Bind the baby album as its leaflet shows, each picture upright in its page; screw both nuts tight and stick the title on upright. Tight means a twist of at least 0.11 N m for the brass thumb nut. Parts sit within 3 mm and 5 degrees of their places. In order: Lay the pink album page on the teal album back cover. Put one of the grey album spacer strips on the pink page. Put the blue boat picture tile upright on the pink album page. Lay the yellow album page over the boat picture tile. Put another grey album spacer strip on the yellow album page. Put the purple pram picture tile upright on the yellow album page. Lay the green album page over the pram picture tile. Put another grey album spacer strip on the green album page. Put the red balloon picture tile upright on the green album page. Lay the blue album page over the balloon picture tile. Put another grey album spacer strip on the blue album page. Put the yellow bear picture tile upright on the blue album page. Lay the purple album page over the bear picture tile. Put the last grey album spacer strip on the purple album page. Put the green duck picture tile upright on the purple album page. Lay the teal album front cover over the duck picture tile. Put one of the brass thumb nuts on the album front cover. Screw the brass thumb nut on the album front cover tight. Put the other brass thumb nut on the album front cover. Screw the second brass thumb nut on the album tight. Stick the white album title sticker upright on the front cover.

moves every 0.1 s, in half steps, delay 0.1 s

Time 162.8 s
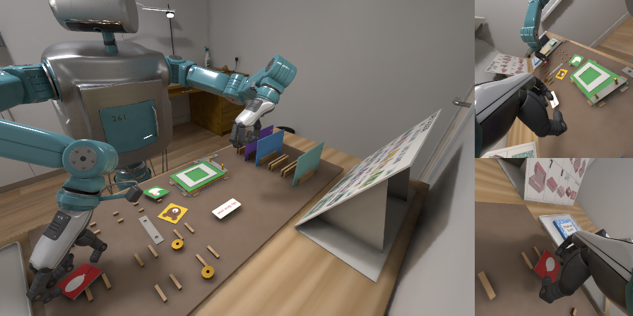C531 R431599309500600500459500409035t515512611i515581612m506544574e371531339 L510570389500600500568500573016t517475606i517431607m506456574e504548464

R500518500
R500510500
hold
hold
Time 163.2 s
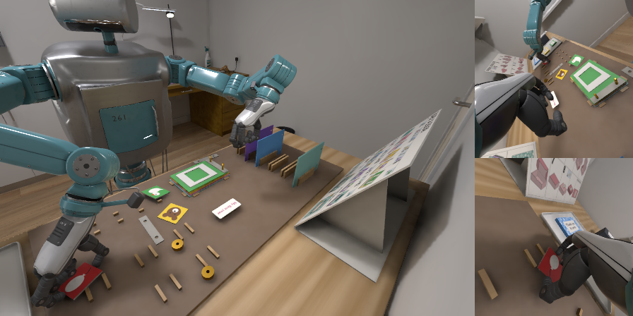C531 R431602309500600500459500409035t515512611i515581612m506544574e372533339 L510570389500600500568500573016t517475606i517431607m506456574e504548464

Rt500501499
Rt501505496
hold
Rt500501501i500498500
Rt499500503i500494499m500500498
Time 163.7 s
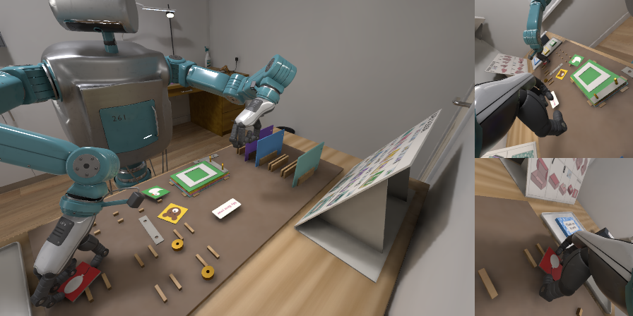C531 R431602309500600500459500409032t516516608i515582612m506544574e372533339 L510570389500600500568500573016t517475606i517431607m506456574e504548464

Rt499500503m500500497
R500502500t500502501m500500497
R500498500t501503499m500500497
R500492500t501504499m500500497
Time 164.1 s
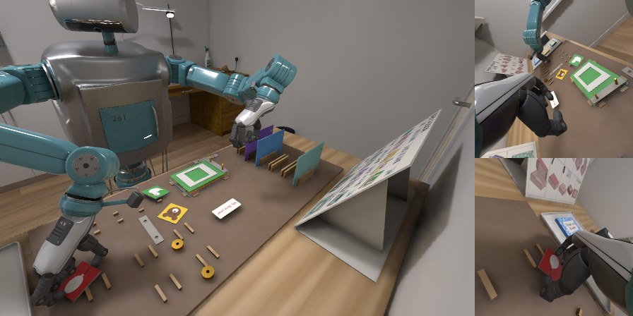C531 R431602309500600500459500409032t515514611i515579611m506544571e372533339 L510570389500600500568500573016t517475606i517431607m506456574e504548464

R500486500i501496499m500500497
R500482500t500505500i501495499m500500497
R500478500i501494499m500500497
R500474500m500500497
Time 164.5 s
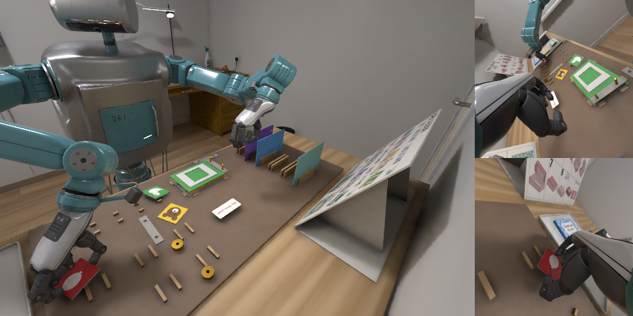C531 R431600309500600500459500409031t516515610i515579612m506544568e371532339 L510570389500600500568500573016t517475606i517431607m506456574e504548464

R501478502t500505499m500500497
Rm500500497
R500498500m500501498
hold
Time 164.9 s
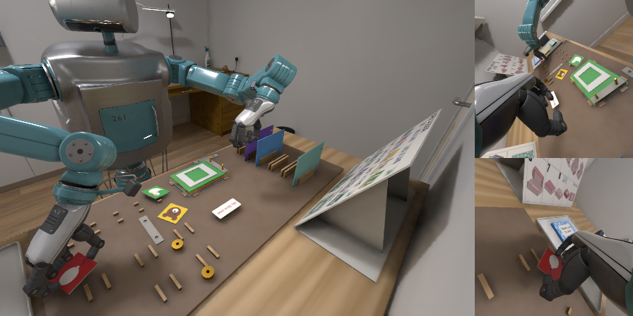C531 R431595309500600500459500409031t516515610i515579612m506544564e371530339 L510570389500600500568500573016t517475606i517431607m506456574e504548464

hold
R504498507498494501500
R511494517498486501500
R519492538497476502500
R530492559496468500500
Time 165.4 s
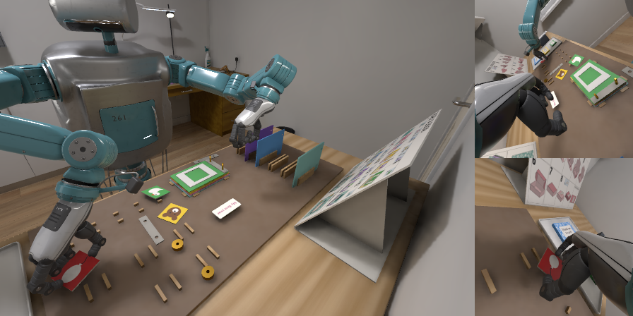C531 R432595310499600499464499407031t516515610i515579612m506545563e371529339 L510570389500600500568500573016t517475606i517431607m506456574e504548464

R540492579496464500500
R546492589497464499500
R548494592497464499500
R550494594497466502500
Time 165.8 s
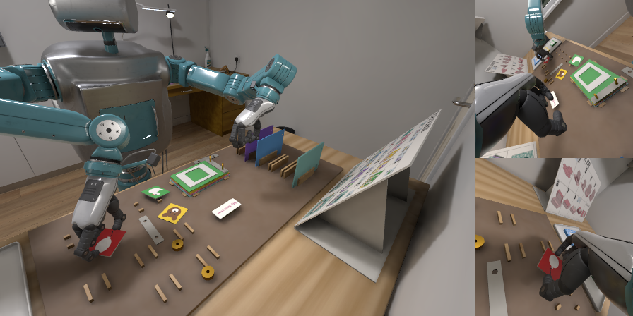C531 R440593326500600495488495401031t516515610i515579612m506545563e373527340 L510570389500600500568500573016t517475606i517431607m506456574e504548464

R549496597497466502500e550486520
R549496597497466499500
R548498595497468499500
R550498594496468500500
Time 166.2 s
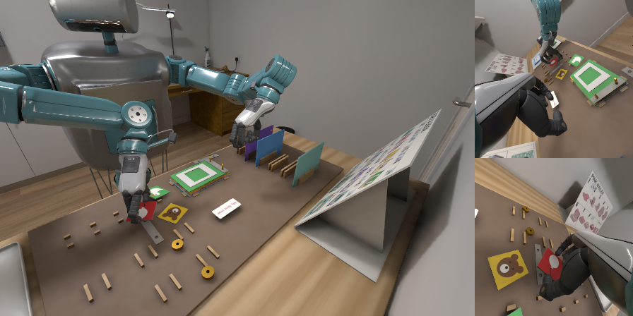C531 R450592347501600492514492401031t516515610i515579612m506545563e383525344 L510570389500600500568500573016t517475606i517431607m506456574e504548464

R550500594497466502500
R548500595498466501500
R548502595497466499500
R548504595496464500500
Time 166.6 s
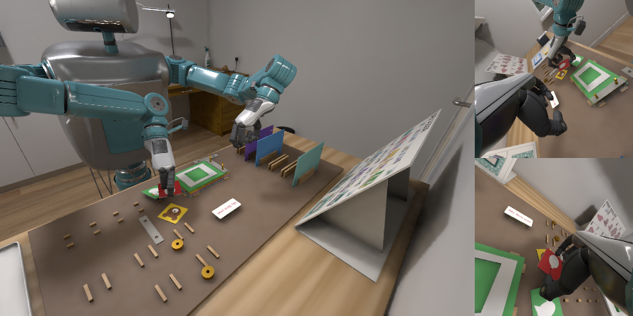C531 R460592367502599490538490408031t516515610i515579612m506545563e395525352 L510570389500600500568500573016t517475606i517431607m506456574e504548464

R545508587496464500500
R540510579497464499500
R531512561497468499500
R519512538497476499500
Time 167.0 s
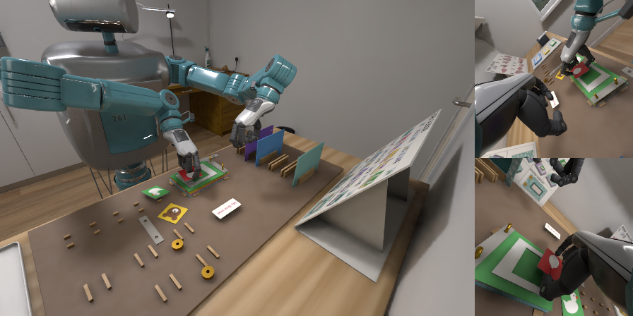C531 R470593386505599488561487422031t516515610i515579612m506545563e406525360 L510570389500600500568500573016t517475606i517431607m506456574e504548464

R509510518500484500500
hold
hold
hold
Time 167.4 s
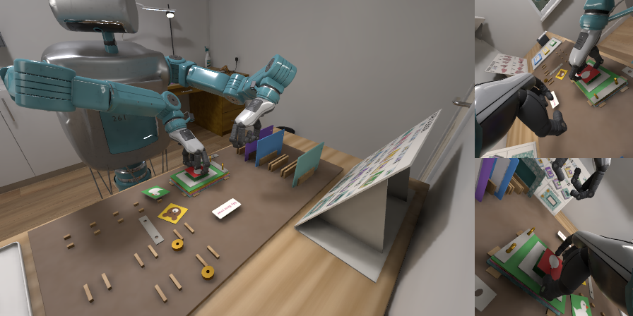C531 R473595391506599487570487430031t516515610i515579612m506545563e408526362 L510570389500600500568500573016t517475606i517431607m506456574e504548464

hold
R499500498504500495500
R499500498510500489500
R496500498515500483500
